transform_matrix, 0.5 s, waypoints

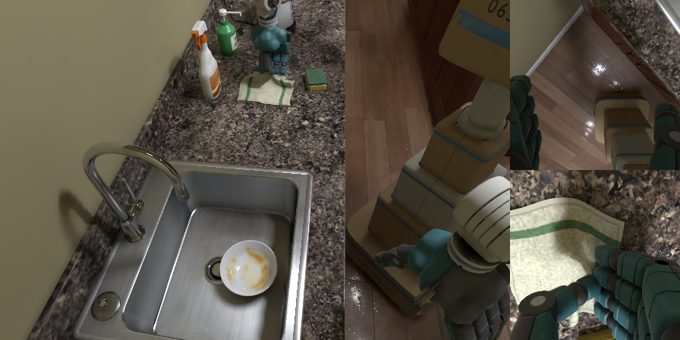R 341 -631 918, 0 0 -100, -80 -60 0, 0, tips 0 -6 175, 43 10 181, 14 10 181, -14 10 181, -43 10 181. L 652 242 1037, 0 0 -100, 0 -100 0, 156, tips 0 97 180, 43 -93 183, 14 -93 183, -14 -93 183, -43 -93 183. Camera 974 258 1650, -32 -56 -77, -81 58 -8
right matrix: 0.600 -0.800 0.002 0.341 -0.800 -0.600 0.003 -0.631 -0.001 -0.004 -1.000 0.918; gripper: 0.000; thumb: 0.000 -0.006 0.175; index: 0.043 0.010 0.181; middle: 0.014 0.010 0.181; ring: -0.014 0.010 0.181; little: -0.043 0.010 0.181
left matrix: 1.000 0.001 -0.002 0.652 0.001 -1.000 0.002 0.242 -0.002 -0.002 -1.000 1.037; gripper: 0.156; thumb: 0.000 0.097 0.180; index: 0.043 -0.093 0.183; middle: 0.014 -0.093 0.183; ring: -0.014 -0.093 0.183; little: -0.043 -0.093 0.183

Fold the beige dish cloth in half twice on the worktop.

right matrix: 0.601 -0.799 0.001 0.353 -0.799 -0.601 0.005 -0.623 -0.004 -0.004 -1.000 0.940; thumb: 0.000 0.002 0.171; index: 0.043 0.006 0.180; middle: 0.014 0.006 0.180; ring: -0.014 0.006 0.180; little: -0.043 0.006 0.180
left matrix: 1.000 0.001 -0.001 0.652 0.001 -1.000 0.001 0.242 -0.001 -0.001 -1.000 1.037
